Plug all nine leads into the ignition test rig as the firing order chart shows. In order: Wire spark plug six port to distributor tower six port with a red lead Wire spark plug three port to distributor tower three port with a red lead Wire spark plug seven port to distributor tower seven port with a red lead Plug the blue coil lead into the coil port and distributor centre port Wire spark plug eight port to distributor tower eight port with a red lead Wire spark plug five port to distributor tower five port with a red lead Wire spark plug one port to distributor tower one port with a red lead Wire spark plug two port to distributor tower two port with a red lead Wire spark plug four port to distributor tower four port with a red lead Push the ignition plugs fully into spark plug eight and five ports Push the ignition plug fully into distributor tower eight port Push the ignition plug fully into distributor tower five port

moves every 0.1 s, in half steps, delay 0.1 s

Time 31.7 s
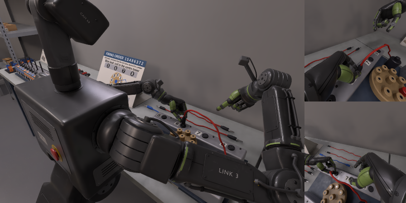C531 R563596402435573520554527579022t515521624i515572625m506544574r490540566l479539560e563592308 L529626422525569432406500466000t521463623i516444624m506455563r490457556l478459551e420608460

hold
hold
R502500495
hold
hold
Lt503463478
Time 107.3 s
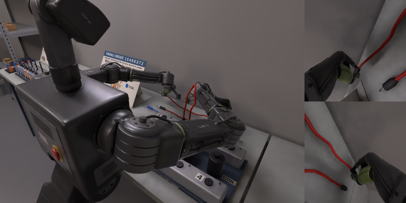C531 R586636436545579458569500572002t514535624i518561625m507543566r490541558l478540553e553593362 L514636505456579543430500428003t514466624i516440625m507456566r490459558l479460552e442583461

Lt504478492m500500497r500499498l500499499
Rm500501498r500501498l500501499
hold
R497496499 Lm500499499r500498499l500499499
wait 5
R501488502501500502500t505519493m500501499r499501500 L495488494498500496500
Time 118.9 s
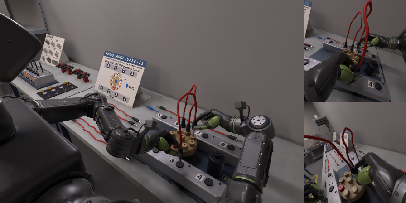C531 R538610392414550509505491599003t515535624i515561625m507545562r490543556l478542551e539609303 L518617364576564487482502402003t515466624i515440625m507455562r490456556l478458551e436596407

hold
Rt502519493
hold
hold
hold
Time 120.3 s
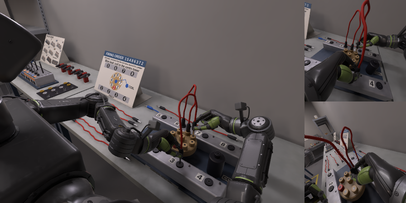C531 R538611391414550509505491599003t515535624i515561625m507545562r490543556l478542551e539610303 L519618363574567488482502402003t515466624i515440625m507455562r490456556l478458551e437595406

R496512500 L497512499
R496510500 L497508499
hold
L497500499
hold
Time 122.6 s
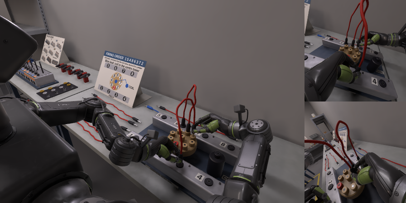C531 R538616392413549506505496600001t515537623i516561625m507545562r490543556l478542551e538609304 L518626363575565488482503402002t518465624i516441625m507455563r490457556l478458551e435602405

R498520501 L504516498i508540475
R498526501 L502506499
R498532501 L502498499
R496534500 L502494499
R496530500 L502490499
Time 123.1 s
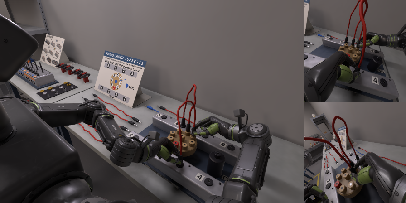C531 R538619392413548507505495600001t517537623i517561625m507545562r490543556l478542551e538610304 L518626363574567488482502402002t517465624i516440625m507455563r490456556l478458551e434603405

L499488498
R496512500t504540477i507460476
R496504500497500499500 L500490500
R494496501
R496490500 Lt507459476
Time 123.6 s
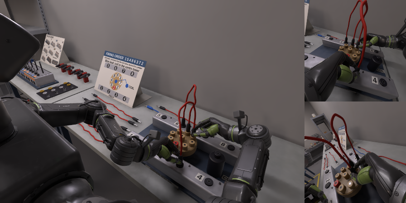C531 R538620392413548506505496600002t517536623i517561625m507545562r490543556l478542551e537611304 L519625363573567488482502402002t515464624i516440625m507455563r490457556l478458551e435603404

R496486500
Rt505537479i507462478
Rt507538479
Rt507540477i508460476
Rt508540477
Lt508459476
L498494501
L500498500501500497500
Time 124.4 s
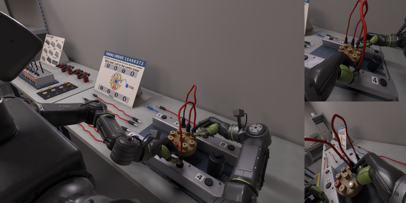C531 R538619392413548506505497600002t514536623i516561625m507545562r490543556l478542551e537611304 L519625363573567487482502402002t515464624i516440625m507455563r490456556l478458551e435603404

L500506500
L501514502
R498490501 L501522502
L501528502
L503530501t504459476
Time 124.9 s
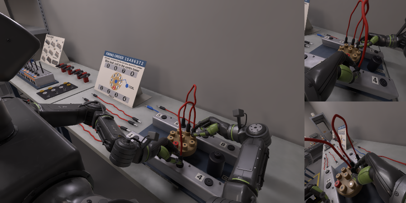C531 R538619391413549506505497600001t514537623i515561625m507545562r490543556l478542551e537611304 L518626363575565488482503402002t518464624i516440625m507455563r490456556l478458551e433604404

hold
L502520499500500504500
L502514499
L503504501
L503496501
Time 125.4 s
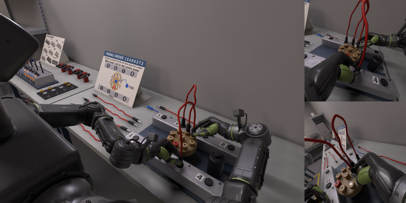C531 R538619392413548506505497600001t514537623i516561625m507545562r490543556l478542551e537611304 L518627363575565488482503402002t518464624i516440625m507455563r490457556l478458551e433604404

Rt510540477i509460476 L503492501
L502490499
L502490499
hold
hold
R497498499 L500498500
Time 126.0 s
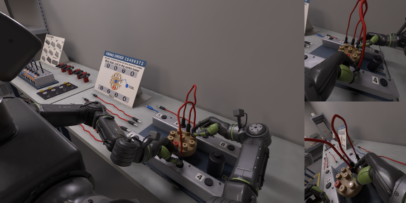C531 R538619392413548506505497600002t515536623i515561625m507545562r490543556l478542551e537611304 L519626363574567488482502402002t516464624i516440625m507455563r490456556l478458551e434604404

R496504500 L500504500
R496514502 L500512500
R496522502 L500520500e498504501
R496524502 L500522500
R496524502t505532485i506469485 L503522501t503468484i506533483
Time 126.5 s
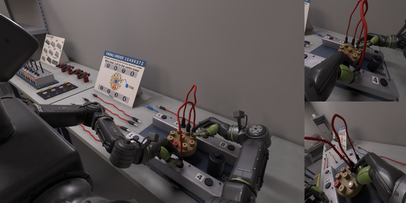C531 R538620392413548507505494600002t518536623i516561625m507545562r490543556l478542551e537611305 L518627363575565488482503402002t518464624i516440625m507455563r490456556l478458551e434605404

Rt501512496i502489496 L503518501t500488496i501512496
R496518500t499499500i500501500 L503514501t499501500i499499500
R496510500t498498499i499504500 L503508501t499503500i499497500
R497498499t498496499i499505500 L500498500t499504500i500495500
R507482496t497493500i499507501m500499505r500498503l501498504 L489480501t498507500i500493500m500501505r500502503l500502503
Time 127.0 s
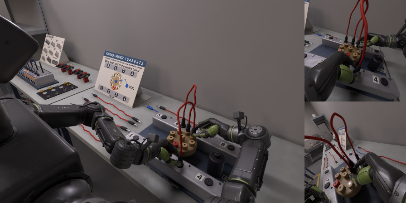C531 R538621392412548506505495600007t518532624i516563625m507545562r490543556l478542551e537611305 L519628363574566488481503402006t518468624i515437625m507455563r490457556l478458551e434605404

R517470494t497494501i500502501m500498507r500499503l500499503 L474468502t497507500i500496500m500501504r500501503l500501503
R526460494498502496500t498496501m500498508r500499505l501498506 L463460502501500502500t498504500i500499500m499502508r500502506l501502506e492480515
R534454497496502493500t499499501i500498500m499500506r500499503 L459456502503502505500t499500500m499500506r500501503l500501503e495474516
R535452498495504485500t500501500m499501504r500497504l500500503 L460450504506504513500m500500503l501502504e501468515
R533452499492506479500m500500502r500498504l500500502 L463450502509504518500m500500502r500502503l501501503e510464511
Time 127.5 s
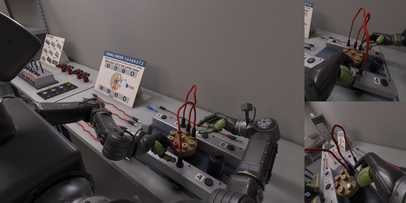C531 R546612391415551506506497600014t515526625i515566626m506543571r490541561l479539557e541602307 L511619364572569488481503402014t516473624i515433625m506457571r490459561l478460556e433599408

R526458498492506479500m500500502 L470456499509504518500t499500500m500500502e512466507
R517470498492506484500m500500502 L477468498507504514500r500501503l500500502e511472504
R506486499495504489500r500501502l501500501 L487482500m500499502r500500502
hold
R496498500 Lr500499501
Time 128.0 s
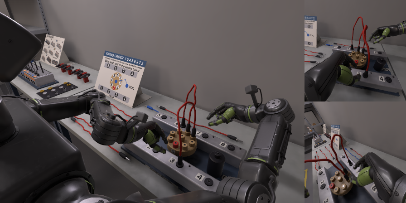C531 R552605391423564507511502599013t515527624i515566626m506543574r490540565l479539559e544596307 L505611364563577490477506403013t515473624i515433625m506457573r490461565l478461559e435593409

L498500501500500500500m500500501
B501500500
L497498499 B507502500
B519505500
B532508500
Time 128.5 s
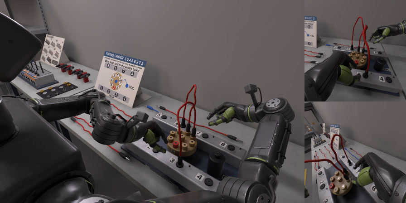C531 R552605392423564507511502599013t515527624i515566626m506543574r490540566l479539559e544596308 L506611365563577491477507403013t515473624i515433625m506457574r490460566l478461559e435593410

B539510500
B541510501
B538509501
B529507500
B516504500
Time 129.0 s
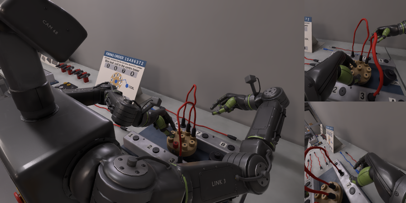C531 R562606414423563506510503599013t515527624i515566626m506543574r490540566l479539559e555596329 L516611387563577490477506403013t515473624i515433625m506457574r490460566l478461560e446593431

hold
hold
hold
hold
hold
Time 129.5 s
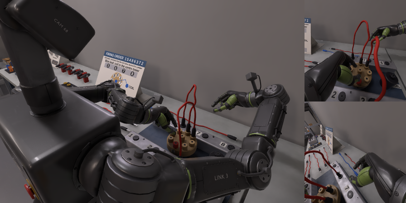C531 R562604413423564507510502599013t515527624i515566626m506543574r490540566l479539559e555597329 L516610386563577491477507403013t515473624i515433625m506457574r490460566l478461560e446593432

hold
hold
hold
R502498504497502495500 L492498506502502504500
R512500512495504489500 L488500521504502509500
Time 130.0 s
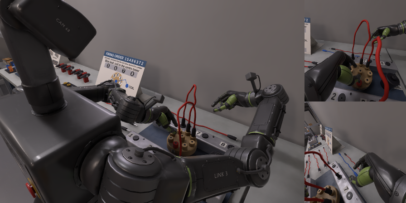C531 R563605415423564507510502599013t515527624i515566626m506543574r490540566l479539559e555596330 L517611388563577490477506403013t515473624i515433625m506457574r490460566l478461560e446593432

R522502522492506479500 L481502538508504516500
R531504527489508472500 L476502550512506523500e468470529
R537504526489510468500 L474500555511508528500e464446536
R539506525488510466500 L474500560511508528500e458440536
R537508522488510466500 L474502564513508527500e456454528
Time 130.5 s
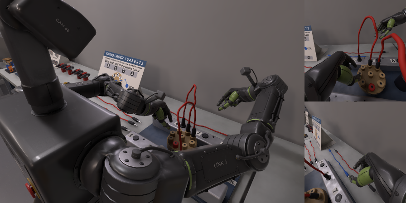C531 R573607421440580505519508598013t515527624i515566626m506543574r490540566l479539559e555585337 L511612401546589495470510405013t515473624i515433625m506457574r490460566l478461560e436583440

R536506518487510464500 L474502569514508529500
R536508514485512465500 L476504574512508530500
R531506514488512466500 L481506579512508530500
R529510510487510464500 L484506581514508529500
R526512507485510465500 L489506581514508529500
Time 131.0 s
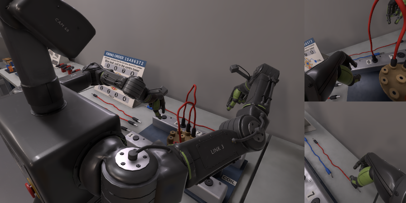C531 R583610426466594499531513594013t515527624i515566626m506543574r490540566l479539559e553580341 L505614419522598503461511409013t515473624i515433625m506457574r490460566l478461560e427577445

R521514505488510466500 L490510583514508529500e479478506
R518516500488510466500 L492512584513508527500e483478506
R516520497487512464500 L497516589513508527500
R513526494485512465500 L498522590514508529500
R507518492488510466500 L503518588513508527500
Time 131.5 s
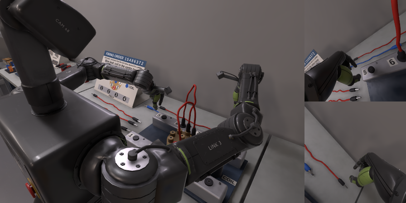C531 R591617426501599486546512588013t515527624i515566626m506543574r490540566l479539559e553581342 L502619446493599516450510414013t515473624i515433625m506457574r490460566l478461560e421571447

R503530487486510467500 L508528583514508529500
R498536483486510467500 L514532578514508529500
R495538480486510467500 L519534575514510529500
R488542477486510467500e497520495 L523536573515510526500
R484542477486510467500 L524538571515508526500
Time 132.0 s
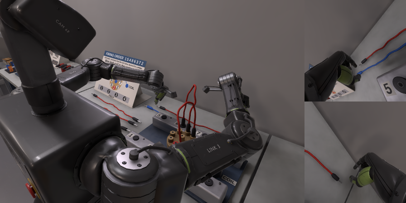C531 R593625423527593473556508582013t515527624i515566626m506543574r490540566l479539559e553586341 L504626468470591527442505419013t515473624i515433625m506457574r490460566l478461560e428572445

R482544478488510470500 L523540560514508524500
R480542483490508476500 L522540549511508522500
R486532489494504483500 L517530534507506514500
R491520495496502491500 L511520517505504506500
R495510498 L504510504
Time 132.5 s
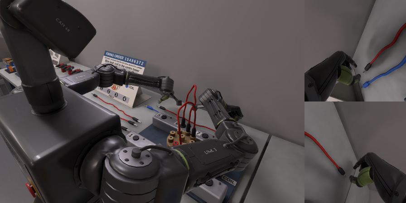C531 R590636417547580462564500577013t515527624i515566626m506543574r490540566l479539559e551593340 L509636485453579539436499423013t515473624i515433625m506457574r490460566l478461560e442578438

R497500499499500498500
L499498498
hold
R497498499
R497506499 L500506496
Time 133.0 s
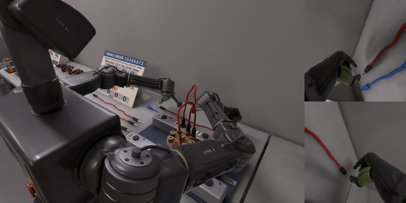C531 R590637418548579461564500577013t515527624i515566626m506543574r490540566l479539559e550593341 L510637485453579540435500424013t515473624i515433625m506457574r490460566l478461560e442578438

R496518497 L501516493
R498530496 L503528492
R498536496500502500500 L502534495
R498534496 L501536497
R498528496t500505500i500494500 L499530498t500496500i500503500
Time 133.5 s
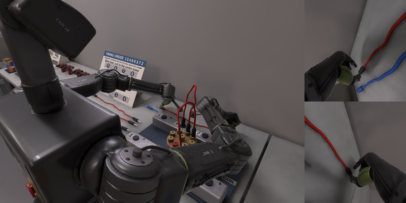C531 R590645417547579460564500577013t515527624i515566626m506543574r490540566l479539559e549596341 L511644484453579540435500424013t515473624i515433625m506457574r490460566l478461560e444582437

R498518496 L499520498
R499508498i500494500 L499508498t500496500i500504500
Rt500504500i501494500 Lt500496500i500504500
Rt500501499i500497499
Rt501517494i503482493m500500499r500500498l500500499 Lt500496500i500504500
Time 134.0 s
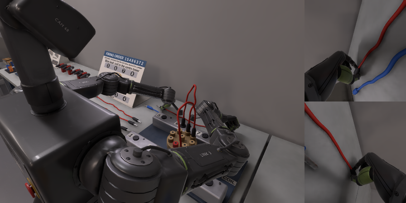C531 R590648417547579461564500577006t515531625i515561626m506543574r490540566l479539559e548598341 L511648484453579540435500424006t515468624i515437625m506457574r490460566l478461560e445585435

R499500498t504532485i507467482m500500497r500500497l500500497 Lt500501500i500505500
R497490499t506542477i509459474 L498490496t501500500i500501500
R494476501m500500497r500500497 L498476496t502484494i503516494m500500498r500500499l500500499
R495454503t505535483i507466481m500500497r500500497l501501498 L500454496t504467486i506529486m500500497r500500497l501500497
R493444504t503527488i505472486m500500497l501501498e508470507 L502442495t503470488i505526488m500500497e500466504
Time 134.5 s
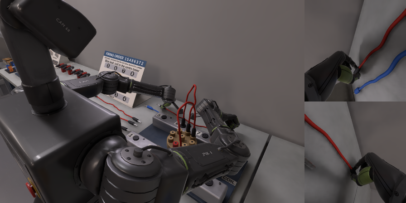C531 R589645418547579460564500577002t515534623i516559625m506544571r490540562l479539556e548597341 L511645484453579540435500424003t515467624i516440625m506456573r490460565l478461559e445584436

R494452501t503519493i504479491m500500497r500500497l501501498 L502450495t502479493i503518493m500500497r500500497l501499497
R496464500i503480492m500500497l500500498 L498466496m500500497r500500497l501499497
R497482499m500500497r500501497l500500498 L499482498m500500497
Lm500500497r500500497l500500498
R499498498t506519493m500500497r500501498l500501498 Lm500500497r500500497l500500498
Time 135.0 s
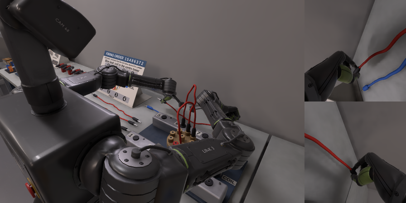C531 R589636418547579461564500577003t514533624i516559625m506544566r490541559l479540553e550592342 L512636483453579540435500424003t514466624i516440625m507456569r490460561l479460554e444578437

hold
R497496499m500501498r500501498 L496498497m500500497r500499498l500499498
hold
Rt501519493m500501499r499501499
R499496498 Lt503480492m500499498r499499499l500499499
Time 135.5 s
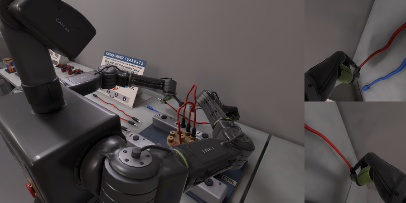C531 R589636418547579460564500577004t517533624i516559625m506545563r490542556l478541551e550592342 L512636483453579540435500424003t514466624i516440625m507456565r491459557l479459552e444578437

hold
hold
Lr500499499
hold
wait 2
R497490495502498504500 L494490487500500496500
